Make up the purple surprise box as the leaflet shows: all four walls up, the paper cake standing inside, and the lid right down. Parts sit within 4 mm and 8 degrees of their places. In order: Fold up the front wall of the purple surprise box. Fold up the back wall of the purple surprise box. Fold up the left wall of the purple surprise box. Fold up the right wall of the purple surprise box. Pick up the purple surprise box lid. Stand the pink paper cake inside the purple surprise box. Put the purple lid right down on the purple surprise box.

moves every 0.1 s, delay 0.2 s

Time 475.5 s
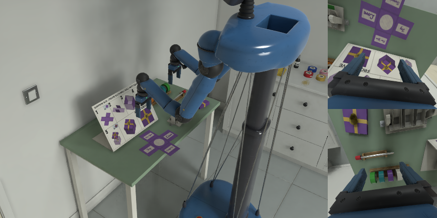C535 R528797756500600500444500417094e586756705 L478797659500600500444500417094e535762608

hold
B499497500
B497491500
B493482500
B490473500
B487466500
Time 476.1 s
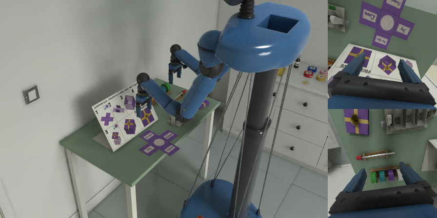C535 R529797757500600500444501417094e588756706 L480797660501600500444501417094e536762609

B485460500
B483457500
B483456501
B484456501
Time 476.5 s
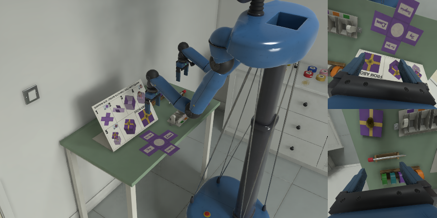C535 R544797768500600500444500417094e600756715 L494797670500600500444500417094e549762618

B485458501
B486463500
B488469500
B491476500
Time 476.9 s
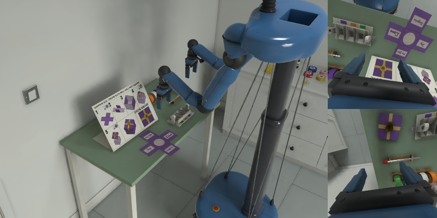C535 R560797779500600500444500417094e617756727 L511797681500600500444500417094e566762630

B494484500
B497493500
hold
hold
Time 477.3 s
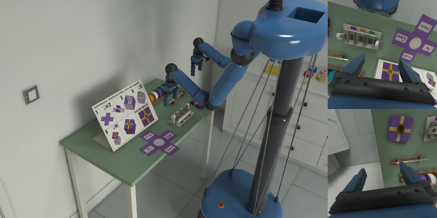C535 R569797785500600500444500417094e626756734 L519796688500600500444500417094e575762637

hold
hold
hold
hold
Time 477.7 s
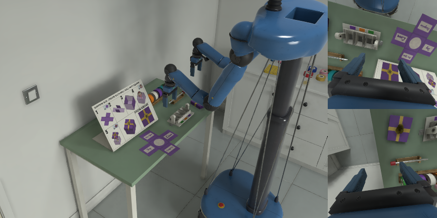C535 R567797784500600500444500417094e627756734 L518797687501600500444500417094e576762637

hold
hold
hold
B501497500
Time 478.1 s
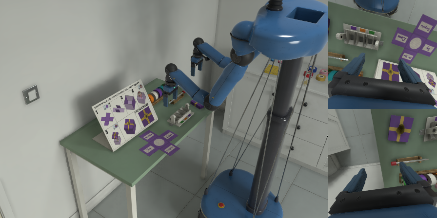C535 R568797785500600500444500417094e627756734 L519797687500600500444500417094e576762637

B503486500
B507470500
B510458500
B512452499
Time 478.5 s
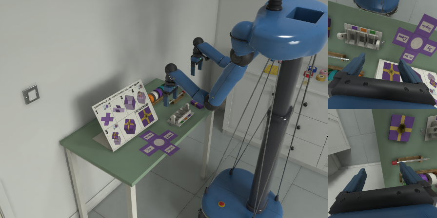C535 R569796787500600501444501417094e628756736 L520797690501600501444501417094e577762639

R502503506 B512453499
B510461500
B506476500
hold
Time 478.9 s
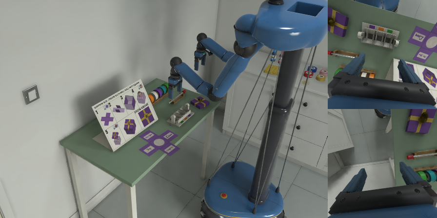C535 R577798810500600499444499417094e635756755 L528797712500600499444499417094e583762658

hold
hold
hold
hold
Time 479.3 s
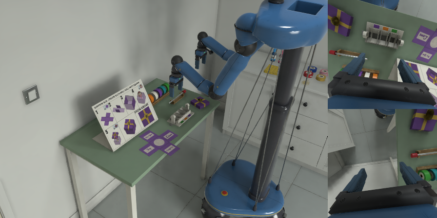C535 R578797812500600500444500417094e637756761 L529797714500600500444500417094e586762664

hold
hold
hold
hold
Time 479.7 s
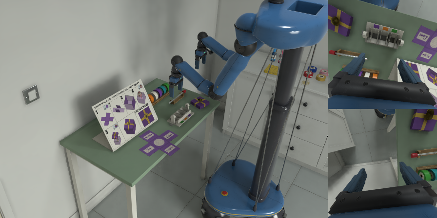C535 R579797813500600500444500417094e637756761 L529797715500600500444500417094e586762664

hold
R500501500 L500501500
R501507502e500507500 L501506502e500507500
R501515502e500515500 L501514502e500515500
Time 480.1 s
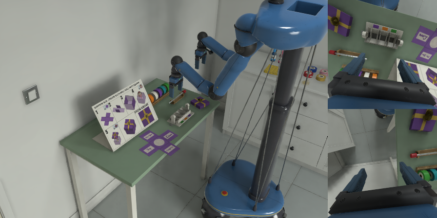C535 R578797811500600500444500417094e637756761 L529797714500600500444500417094e586762664

R501521500e500520500 L500521500e500520500
R500522499e500521500 L499523499e501521499
R499520499e500521500 L500520499e500521500
R499514499e499518501 L500514500e499518501
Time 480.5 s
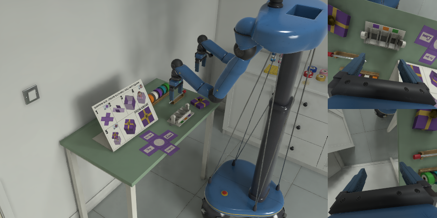C535 R579804812500600500444500417094e637762761 L529804715500600500444500417094e586768664

R500506500 L500506500
hold
hold
hold
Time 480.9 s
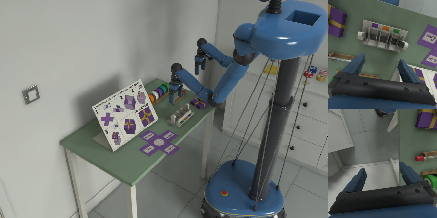C535 R578809812500600500444500417094e637769761 L529809715500600500444500417094e585775664

hold
L497500494502498500500
L495500489503497500500
L495500485504496501500
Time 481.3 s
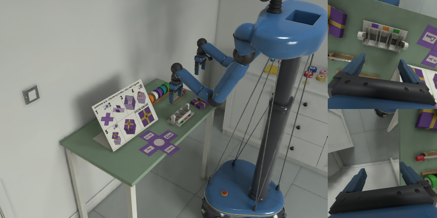C535 R578809812500600500444500417094e637769761 L529809714500600500444500417094e586774664

L494499482505495501496
L494500480506495501500
L494500479506494501494
L494500477507494501504
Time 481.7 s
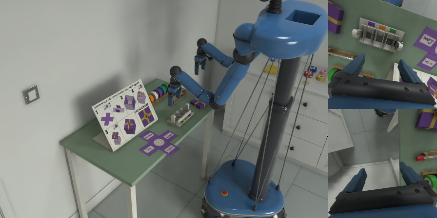C535 R578809812500600500444500417094e637769761 L526809707499600507450506414094e587776659

L493500475507494501490
L493500475507493501500
L493500475508492501500
L492500473508492501500
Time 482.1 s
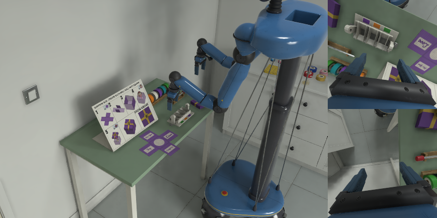C535 R578809812500600500444500417094e637769761 L523809697497598518458515411088e591778652

L491501472508492501504
L492502471509491501500
L494502472509491501497
L495502472509491501500
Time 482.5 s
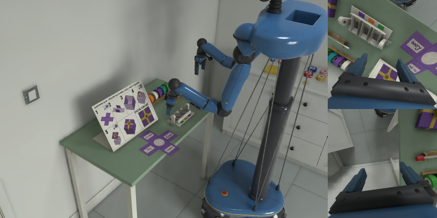C535 R578809812500600500444500417094e637769761 L519810685493595530469526409082e595780647

L494502471510491502500
L495503470510491502500
L496503471510490501495
L498503471510490501500
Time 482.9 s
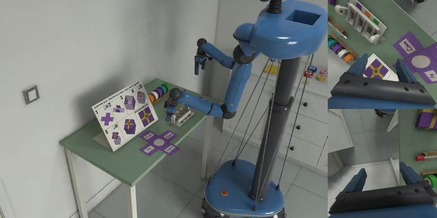C535 R578809812500600500444500417094e637769761 L516811672486589543481540410079e601780642

L499502471510490502497
L501503473510490502500
L502504474510490501497
L503504474510489501500
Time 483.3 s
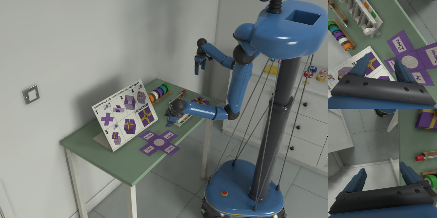C535 R578809812500600500444500417094e637769761 L515812659477581554493554416071e606781641

L505504473510489501496
L507505471510489501500
L509507470510489500496
L512509468510489500500
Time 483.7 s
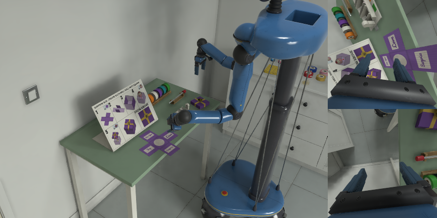C535 R578809812500600500444500417094e637769761 L517813647466572561506566425064e610781641

L514509468510490501496
L515510469509490501500
L514511471509490500497
L513513473509490500500
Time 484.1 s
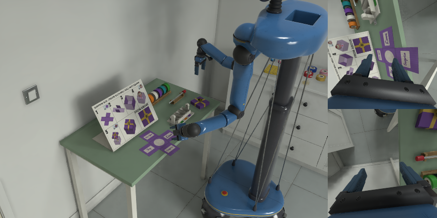C535 R578809812500600500444500417094e637769761 L522817633455561565516577439056e613781643

L511513475509490501497
L510512478509490500500
L509512482508490500497
L507512486508491500500
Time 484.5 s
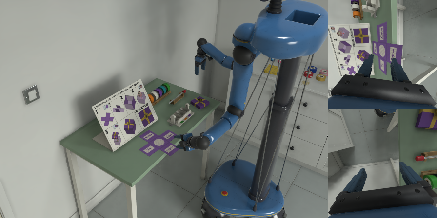C535 R578809812500600500444500417094e637769761 L528823622445551566524586454050e612781643

L505512490508492501497
L502511493508493502500
L501510497507495503500
L500510499507497505500
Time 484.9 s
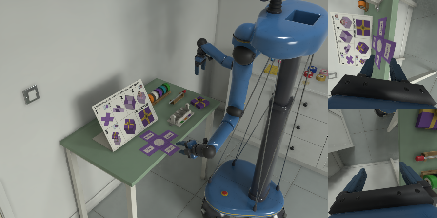C535 R578809812500600500444500417094e637769761 L531828616435542564528591469044e611781642

L501510500507499506500
L501510500506500507500
L500510500505500507497
L500509500505500505507
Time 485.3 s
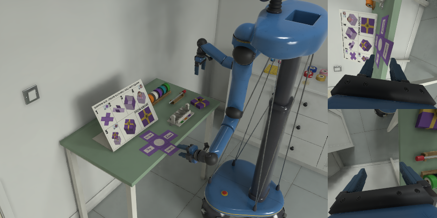C535 R578809812500600500444500417094e637769761 L531832616430529566521596480044e610781639

L500508499505500505500
L500507500504500505500
L500506500503500504500
L500503500502500502500
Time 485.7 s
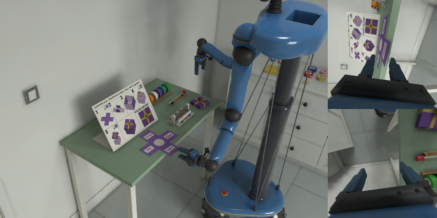C535 R578809812500600500444500417094e637769761 L531836615428517567512598488041e606781633

hold
L501500500500500500503
hold
L500500500500500499496
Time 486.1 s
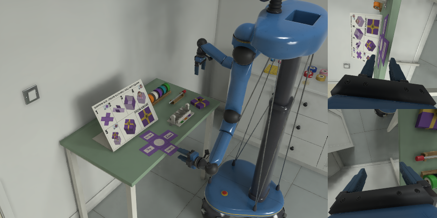C535 R578809812500600500444500417094e637769761 L531838615428514568510599490044e604780630

hold
hold
L500500500500500500506
hold
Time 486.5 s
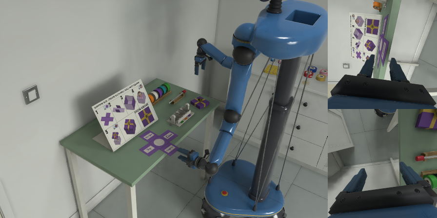C535 R578809812500600500444500417094e637769761 L531838615428514568510599490042e605780630

hold
L500499501
hold
hold
hold
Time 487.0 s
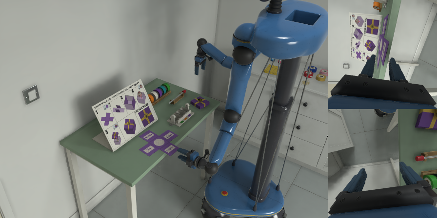C535 R578809812500600500444500417094e637769761 L531838616428514568510599490040e605780631

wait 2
L498502502501500501503
L496505504502500503497
L495506506503500504500
L494506507503500504494
L493505508503500503504
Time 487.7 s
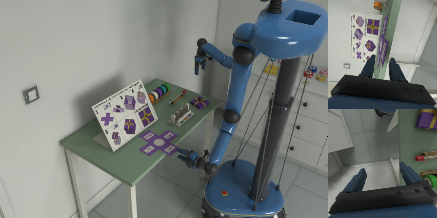C535 R578809812500600500444500417094e637769761 L530839617427512568508599492040e603780629

L492503509503500503497
L491502510503500503500
L489501510502500503491
L489501509
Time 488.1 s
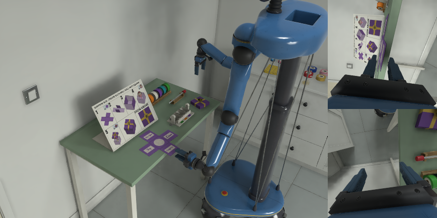C535 R578809812500600500444500417094e637769761 L527841620427504568503600497034e599779624

L491501508501500500493
L493500507501500500500
L495499505
L498500503
